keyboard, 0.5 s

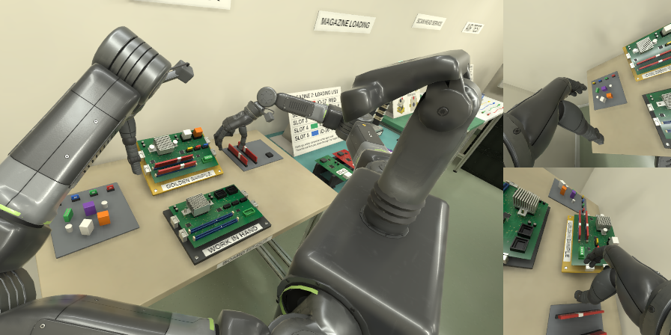R 8 526 831, -3 100 -1, -97 -3 -25, 61, tips 15 8 124, 24 84 125, 6 85 125, -10 41 66, -22 39 60. L -206 315 415, 0 100 0, 81 0 -59, 96, tips 15 12 123, 21 -106 124, 4 -106 125, -13 -107 122, -28 -104 102. Camera 638, 10 59 80, 99 -16 0

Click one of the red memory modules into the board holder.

R> d23 f26 w78 q18 j1
